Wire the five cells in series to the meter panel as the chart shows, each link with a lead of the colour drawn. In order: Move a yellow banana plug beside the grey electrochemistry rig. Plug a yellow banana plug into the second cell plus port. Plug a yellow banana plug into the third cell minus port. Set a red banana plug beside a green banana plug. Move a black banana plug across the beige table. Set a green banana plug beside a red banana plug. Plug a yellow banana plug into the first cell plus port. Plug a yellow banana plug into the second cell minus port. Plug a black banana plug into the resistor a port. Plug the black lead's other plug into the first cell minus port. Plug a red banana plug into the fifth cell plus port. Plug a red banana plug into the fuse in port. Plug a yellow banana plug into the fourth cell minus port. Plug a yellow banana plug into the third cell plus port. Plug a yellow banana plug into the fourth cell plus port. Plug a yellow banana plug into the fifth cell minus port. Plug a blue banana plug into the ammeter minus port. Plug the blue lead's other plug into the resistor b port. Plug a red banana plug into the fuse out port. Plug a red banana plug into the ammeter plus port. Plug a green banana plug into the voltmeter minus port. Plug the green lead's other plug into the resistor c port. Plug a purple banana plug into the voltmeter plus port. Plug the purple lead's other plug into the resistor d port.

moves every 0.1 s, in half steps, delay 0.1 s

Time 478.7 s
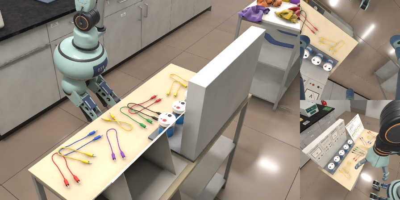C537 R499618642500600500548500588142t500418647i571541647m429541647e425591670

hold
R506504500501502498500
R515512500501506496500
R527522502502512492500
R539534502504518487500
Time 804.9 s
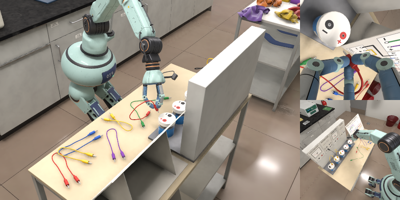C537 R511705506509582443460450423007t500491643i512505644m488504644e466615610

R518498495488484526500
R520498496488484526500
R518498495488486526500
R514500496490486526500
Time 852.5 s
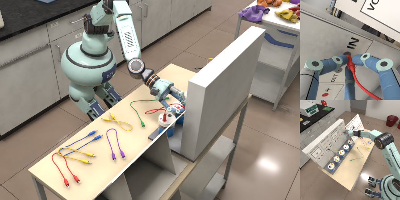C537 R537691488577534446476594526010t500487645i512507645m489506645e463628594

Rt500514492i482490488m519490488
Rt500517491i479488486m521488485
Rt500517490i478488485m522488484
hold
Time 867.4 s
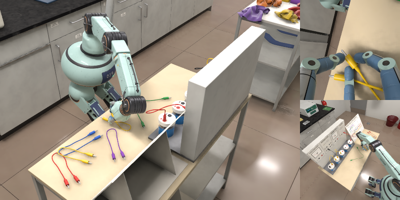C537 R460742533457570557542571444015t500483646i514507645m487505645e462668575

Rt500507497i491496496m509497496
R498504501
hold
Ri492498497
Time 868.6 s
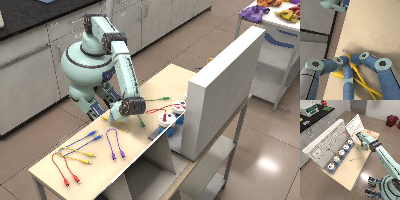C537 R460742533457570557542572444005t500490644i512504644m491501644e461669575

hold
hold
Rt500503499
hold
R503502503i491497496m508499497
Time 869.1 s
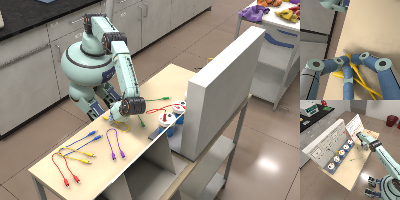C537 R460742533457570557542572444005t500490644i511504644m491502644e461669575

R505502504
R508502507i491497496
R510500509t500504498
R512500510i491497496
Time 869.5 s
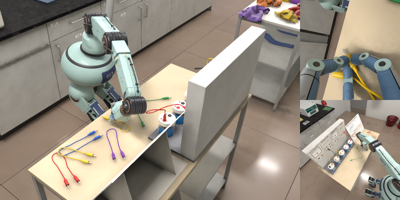C537 R461742534457570557542572444005t500490644i511504645m490501644e462668575

R512500510
R510500507t500503499i492497497m508500497
R509500505t500501500i494499498m506501498
hold
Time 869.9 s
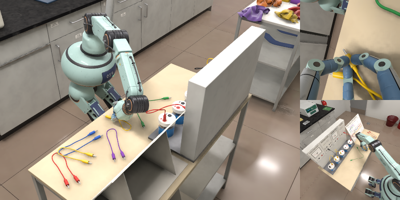C537 R464742536457570557542572444005t500490644i511504645m490501644e463666576

Rt500502499i492498496m508500497
Ri493498497m507501498
hold
Rt500501499i494498497m506501498
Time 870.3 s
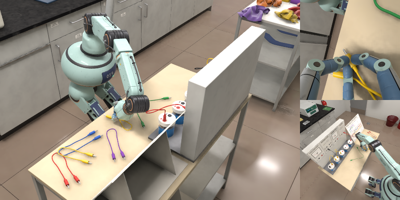C537 R464742536457570557542572444005t500490644i511504645m490501645e464666576

Rt500498501i498501499m502503500
Rt500493502i503504500m496506501
Rt500491502i506505501m494507502
Ri506505502m493508502
Ri506505502m495508502
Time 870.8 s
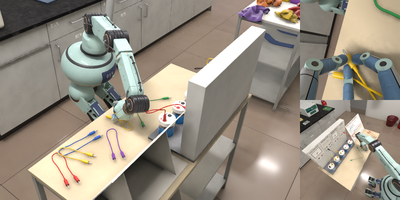C537 R464742536457570557542572444014t500483646i513506645m487504645e464666576

Ri505506502m495508502
R499506502i505506502m495508502
Ri505506502m496508502
Ri505506503m496509502
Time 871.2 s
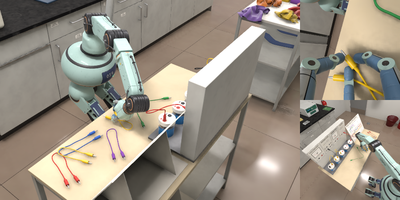C537 R464742536457570557542572444019t500481646i515507645m484506645e464666576

Ri506507503m496509502
R498508499m495510502
Ri506508503
Rm495510503
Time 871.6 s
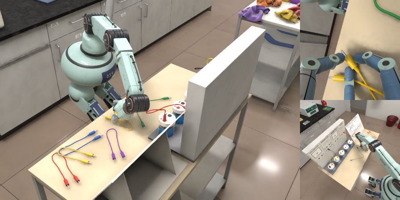C537 R464741536457570557542571444019t500481646i515507645m485508645e464666576

Ri506509504
R499510502m494510504
Ri506509504
Ri507510504m494511504
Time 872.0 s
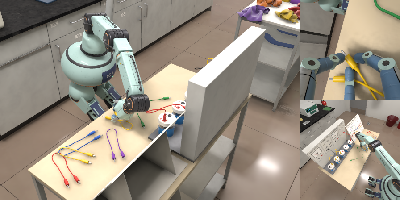C537 R464741536457570557542571444020t500481646i515507646m484508645e464666576

Rm494511504
R498510501501504498500
R496508501501512498500i508511504
R494508500502516501500m493512505
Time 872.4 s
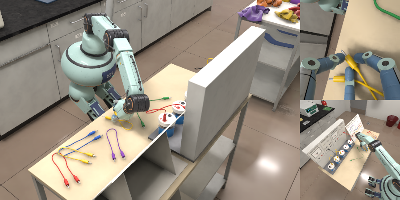C537 R464741536458570558541571443020t500481646i516508646m485509646e463666576

R494510500502518501500
R496512501500514500500i507511503
Ri506511503m491510504
hold
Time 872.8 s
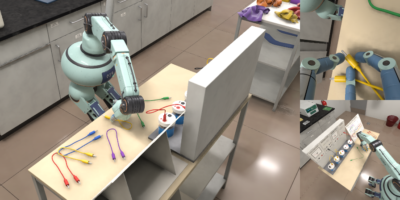C537 R463741536464570562534571439021t500481646i518508647m486510646e461667575

Rm490510505
Ri503510502m492508504
Rt500502499i497502499m499500500
Rt500505498i492497497m505496498
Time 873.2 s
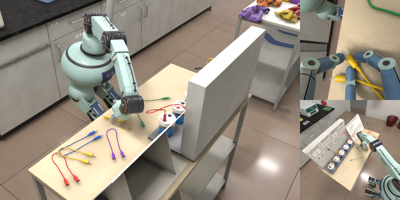C537 R463741536464570562534571439021t500481646i518508647m486509646e461667575

Rt500508497i488495495m510494495
hold
Rt500505498i491497496
Rt500503499i492499497
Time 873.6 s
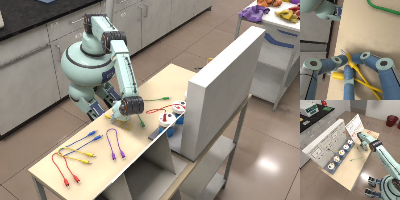C537 R463742536464570562534571439009t500487644i513504644m488504644e461667575

R499504502i491498497m508498497
hold
Rt500503499
Ri491498496m509499496
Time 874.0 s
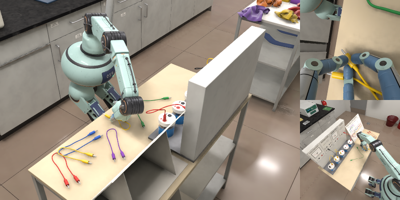C537 R463742536464570562534571439008t500488644i512503645m488503645e461667575

hold
R499504502t500503499m509498496
hold
hold
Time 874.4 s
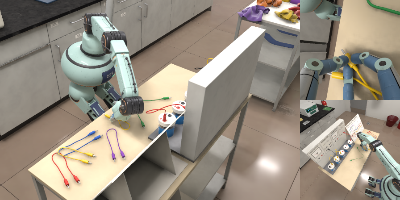C537 R463742536464570562534571439008t500489644i512503645m488503644e461667575

Rm510499496
R499502502i490498496
R499500502
R499496502t500503499
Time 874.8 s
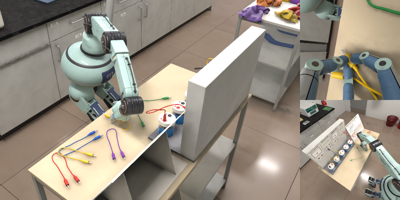C537 R463742536464570562534571439008t500489644i512503645m488503645e461667575

R500492500
R501488498t500503499m510498496
R502486499
R506484500
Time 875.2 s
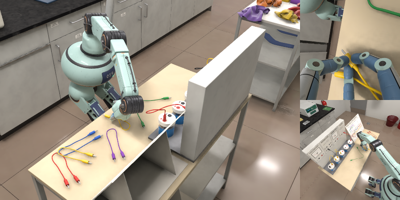C537 R463740536465570562534571439007t500490644i512504645m489503645e461666575

R509480498t500503499i489497495
R507480498m510497495
R504486499
hold
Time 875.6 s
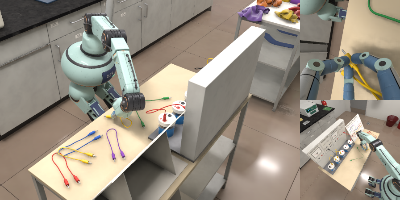C537 R465736536465570562534571439007t500491644i512504645m489503645e461665575

hold
hold
hold
hold
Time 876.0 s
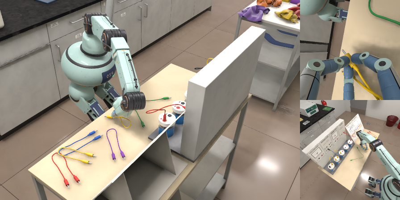C537 R465736536465570562534571439006t500491644i512504645m489503645e461665575

R500498500
R504490501498500501500
R508480502494500505500
R515470505487500509500
